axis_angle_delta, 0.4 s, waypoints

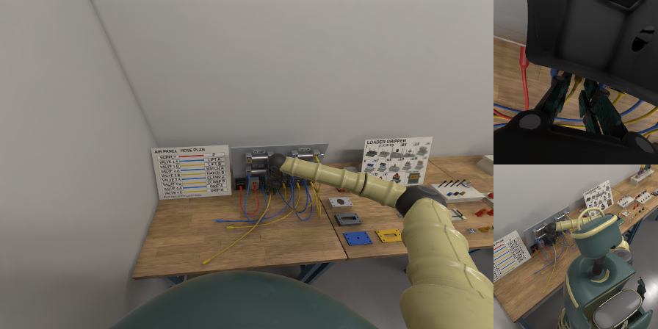R 718 -70 85, 12 2 -99, 17 -98 0, 24. Head 6 43. Camera 133 8 812, 73 7 -68, 10 -100 0

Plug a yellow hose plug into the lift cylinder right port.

position: -1.5 -0.3 3.7
head: -0.1 -0.1
